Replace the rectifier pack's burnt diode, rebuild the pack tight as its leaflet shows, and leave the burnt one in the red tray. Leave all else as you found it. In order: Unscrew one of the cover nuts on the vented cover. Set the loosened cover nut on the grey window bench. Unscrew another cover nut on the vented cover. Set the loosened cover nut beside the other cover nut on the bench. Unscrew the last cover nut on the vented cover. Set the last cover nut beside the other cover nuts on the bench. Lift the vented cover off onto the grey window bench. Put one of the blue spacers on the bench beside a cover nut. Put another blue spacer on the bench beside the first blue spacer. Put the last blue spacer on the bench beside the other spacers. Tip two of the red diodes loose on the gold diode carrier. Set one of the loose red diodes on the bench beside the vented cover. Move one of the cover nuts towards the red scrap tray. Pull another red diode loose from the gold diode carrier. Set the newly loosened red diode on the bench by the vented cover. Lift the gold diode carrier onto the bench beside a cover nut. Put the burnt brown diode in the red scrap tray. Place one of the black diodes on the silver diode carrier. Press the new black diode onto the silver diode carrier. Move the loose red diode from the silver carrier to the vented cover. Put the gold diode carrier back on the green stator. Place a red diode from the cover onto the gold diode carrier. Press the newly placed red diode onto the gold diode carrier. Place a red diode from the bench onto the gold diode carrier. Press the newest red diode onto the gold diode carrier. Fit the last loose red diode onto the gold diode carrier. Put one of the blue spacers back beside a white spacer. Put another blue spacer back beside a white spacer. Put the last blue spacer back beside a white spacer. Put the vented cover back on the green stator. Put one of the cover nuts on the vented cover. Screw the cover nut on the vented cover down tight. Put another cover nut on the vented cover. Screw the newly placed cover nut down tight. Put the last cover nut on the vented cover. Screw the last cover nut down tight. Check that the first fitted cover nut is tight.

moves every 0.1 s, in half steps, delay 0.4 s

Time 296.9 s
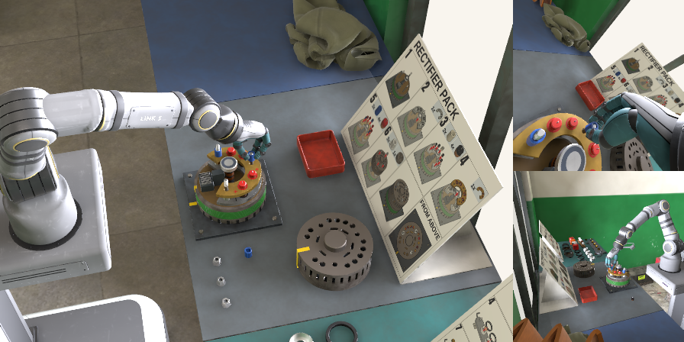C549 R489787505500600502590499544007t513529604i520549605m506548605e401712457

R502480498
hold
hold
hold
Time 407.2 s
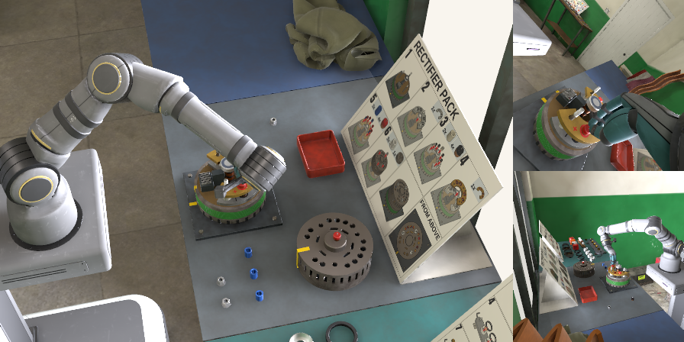C549 R484789491496599510477489597000t513536602i519545604m505546604e429729500

hold
hold
R498504498
R496510498
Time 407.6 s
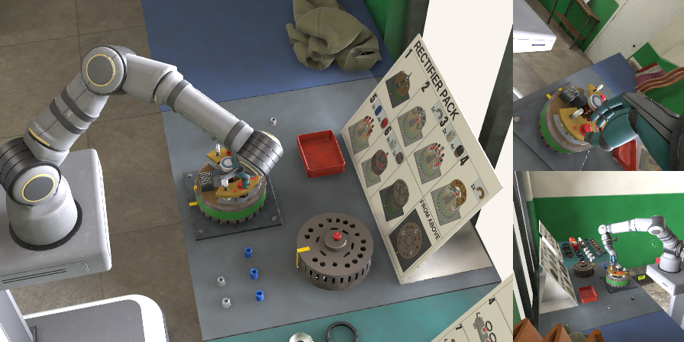C549 R484789491499600500477499597019t513523605i520555605m505555605e427728503

R496514498
R498514498
R500512500
R500510500i500501501
Ri500502501
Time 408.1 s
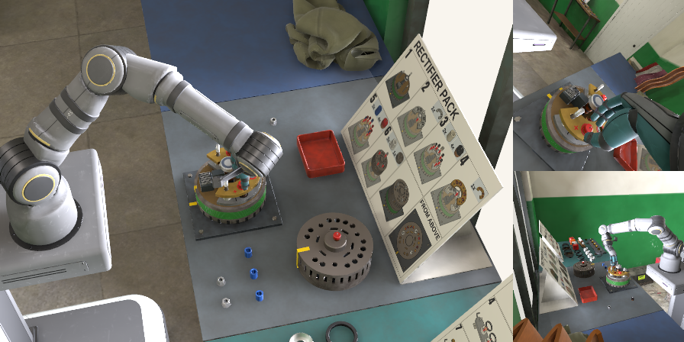C549 R484790491499600501476499597020t513523605i520556605m505556605e427728503

hold
Ri501503501
Ri501504501
hold
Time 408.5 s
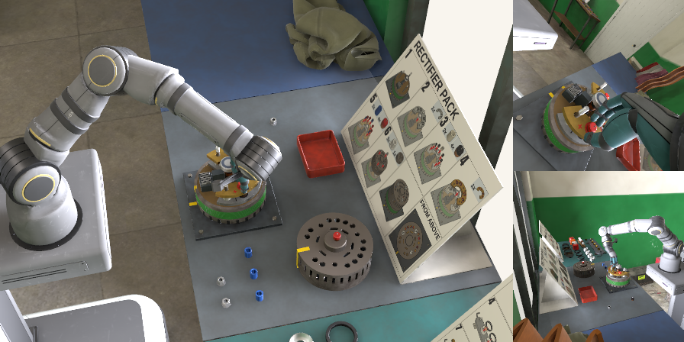C549 R483792491499600501477499597019t513523605i520554605m505555605e427728503

Rt500504500i501500501m500498501
Rt500506500i500497501m500496501
Ri500496500m500495500
Rt500501500i500494500m500500499
Rt501510497i500496498m500496498
Rt502518494i499493497m500494497
Rt503525490i498491495m500491496
